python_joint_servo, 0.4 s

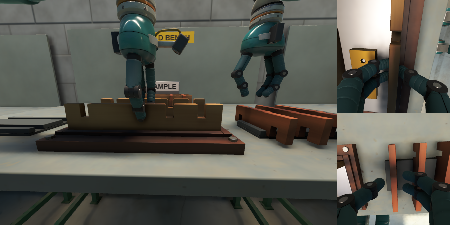R joints 107 72 -57 107 -80 102 -29, 493 -211 102, 1 0 -100, 0 -100 0, 29, tips 0 -24 145, 12 22 147, -12 22 146. L joints 118 54 -70 121 -81 92 -86, 401 61 65, 5 0 -100, -100 0 -5, 7, tips 0 13 145, 12 -12 146, -12 -12 146. Torso joints 378. Base. Camera 188 3 105, 98 3 -20, 3 -100 0
right.servo_j([1.859, 1.254, -0.999, 1.859, -1.400, 1.781, -0.507])
right.gripper.move(0.029)
right.move_thumb(0.000, -0.024, 0.145)
right.move_index(0.012, 0.022, 0.147)
right.move_middle(-0.012, 0.022, 0.146)
left.servo_j([2.057, 0.947, -1.227, 2.120, -1.414, 1.604, -1.501])
left.gripper.move(0.007)
left.move_thumb(0.000, 0.013, 0.145)
left.move_index(0.012, -0.012, 0.146)
left.move_middle(-0.012, -0.012, 0.146)
torso.move(0.378)
base.move(0.000, 0.000, 0.000)

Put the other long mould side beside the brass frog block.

right.move_thumb(0.000, -0.024, 0.146)
right.move_index(0.012, 0.023, 0.146)
left.servo_j([2.060, 0.951, -1.224, 2.120, -1.408, 1.609, -1.503])
left.gripper.move(0.012)
left.move_thumb(0.000, 0.016, 0.145)
left.move_index(0.012, -0.015, 0.147)
left.move_middle(-0.012, -0.015, 0.147)
